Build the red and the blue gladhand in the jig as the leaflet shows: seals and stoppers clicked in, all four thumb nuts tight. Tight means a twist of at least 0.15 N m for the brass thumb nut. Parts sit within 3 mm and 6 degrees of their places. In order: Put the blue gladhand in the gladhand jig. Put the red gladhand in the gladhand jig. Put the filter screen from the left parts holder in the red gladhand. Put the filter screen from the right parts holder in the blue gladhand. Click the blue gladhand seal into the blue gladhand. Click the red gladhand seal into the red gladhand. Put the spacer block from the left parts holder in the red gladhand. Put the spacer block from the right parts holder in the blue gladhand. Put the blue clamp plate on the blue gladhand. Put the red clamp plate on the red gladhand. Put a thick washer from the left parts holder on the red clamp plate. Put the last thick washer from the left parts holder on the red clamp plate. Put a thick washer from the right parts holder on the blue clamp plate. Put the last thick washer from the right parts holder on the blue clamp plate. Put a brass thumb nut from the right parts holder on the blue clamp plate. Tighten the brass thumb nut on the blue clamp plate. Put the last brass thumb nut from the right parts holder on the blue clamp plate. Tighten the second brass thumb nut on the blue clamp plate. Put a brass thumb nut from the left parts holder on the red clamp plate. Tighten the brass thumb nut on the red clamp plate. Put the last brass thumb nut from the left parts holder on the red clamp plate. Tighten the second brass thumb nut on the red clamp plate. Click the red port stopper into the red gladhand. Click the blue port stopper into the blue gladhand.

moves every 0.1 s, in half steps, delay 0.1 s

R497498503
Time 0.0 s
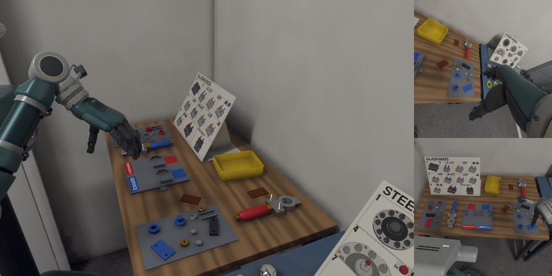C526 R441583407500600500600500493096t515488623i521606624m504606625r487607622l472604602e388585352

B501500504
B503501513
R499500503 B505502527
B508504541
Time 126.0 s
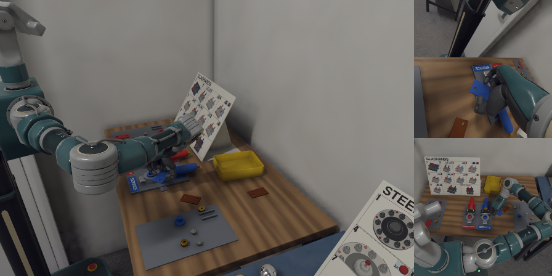C526 R459638460500600500406500535021t517522607i518570609m506545563r490543556l478542551e436582388

R487492587500428500500
R487496581500428500500
R488510560500434500500
R493524538499444498500
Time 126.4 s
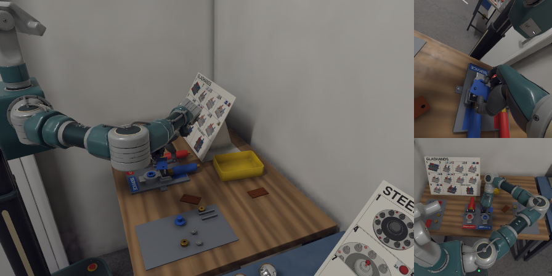C526 R457638477500600500401500485021t517522607i518570609m506545563r490543556l478542551e450582409

R496520515499466498500
R495508504
R496500500500498500500
hold
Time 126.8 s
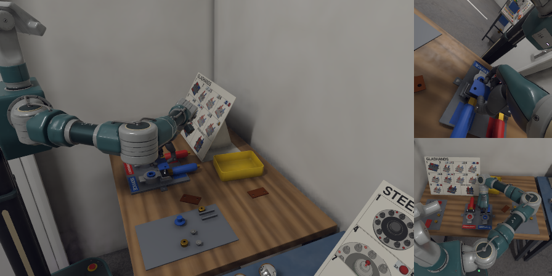C526 R457641480500600500406500465021t517522607i518570609m506545563r490543556l478542551e453583418

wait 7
R496498500
hold
hold
hold
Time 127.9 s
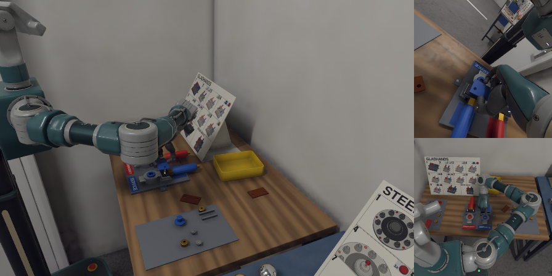C526 R457641480500600500406500465021t517522607i518570609m506545563r490543556l478542551e453583418

R496500500496500500500
R496504500487500500500
R494508501479500498500
R495510503479500498500
R494510501484498499500i502487493
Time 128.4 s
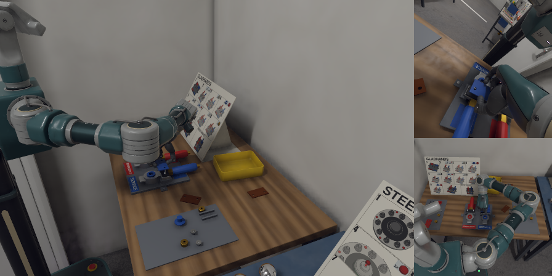C526 R456642480500600493406498465021t517522607i518570609m506545563r490543556l478542551e454583421

R496510500
R497510499497500499500
R497510499
R497510499
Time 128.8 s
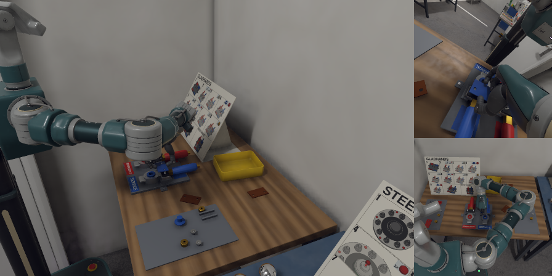C526 R456644479501599485406495465021t517522608i518569608m506545563r490543556l478542551e455584424

R496510502
R498510501
R498510501
R498508501
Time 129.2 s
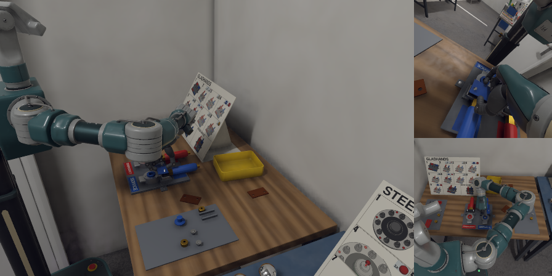C526 R456647479501599485406495465021t517522608i518569608m506545563r490543556l478542551e455585425

hold
hold
Rt500509497i501490496
R497498499t500503499i500496499
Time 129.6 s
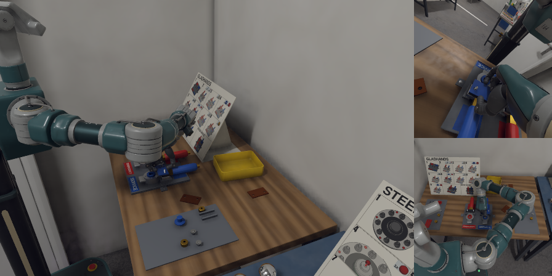C526 R456648479501599485406496465021t517522607i518569608m506545563r490543556l478542551e455586425

R496496500t500499500i500501500
R496488502500502500500t500498500
R490466511502514499500t500497500i500503500
R482448524503530497500t499496500i499506500m500499503r500499502l500499501
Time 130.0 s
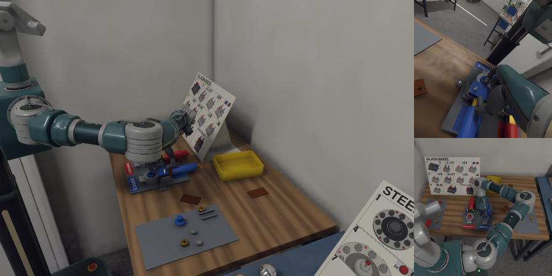C526 R456646479501599485406496466023t517520607i517570608m506545563r490543556l478542551e455586424

R463456553503542497500t499495500i499507500m500499506r500500504l501498504e502482504
R446478578503546497500t499497499i499505499r500499504l500499503e507488519
R433496595503546497500m500500506r501497504l501498505
R432502597504546498500m500500505r500498504l500500503
